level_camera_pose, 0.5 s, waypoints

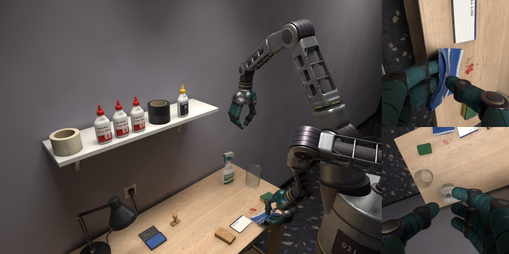R 334 674 1522, 0 100 0, -93 0 -36, 24, tips 0 -28 232, 37 25 235, 0 25 234, -37 25 234. L 479 1142 1188, -29 88 38, -52 -48 71, 1, tips 0 14 231, 37 -15 235, 0 -15 235, -37 -49 235. Camera 2103, 0 42 91, 100 1 0
R583669631500600500407500464024t500500500i500500500m500500500r500500500 L620785547471588538448452571001t500500500i500500500m500500500r500500500

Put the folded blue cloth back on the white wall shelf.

Rm500501501 L599749556482595526448468579000t500499500i500499500m500505498r500501500
